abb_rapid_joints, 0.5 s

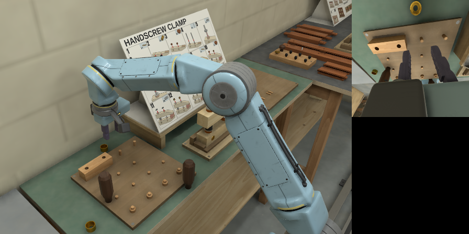R joints 0 33 19 72 -37 86 -10, 634 111 103, 8 0 -100, 8 -100 1, 36. Torso joints 300. Base. Camera 16 533 665, 53 -63 -57, -76 -65 0
MoveAbsJ [-0.4,32.7,18.7,72.2,-36.8,86.1,-10.4], vmax, fine, tool0;
g_MoveTo 35.7;
Set_torso [299.5];
Set_base [0.0,0.0,0.0];

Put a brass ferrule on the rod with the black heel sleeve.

MoveAbsJ [-1.5,39.4,16.5,71.6,-34.5,70.0,1.3], vmax, fine, tool0;
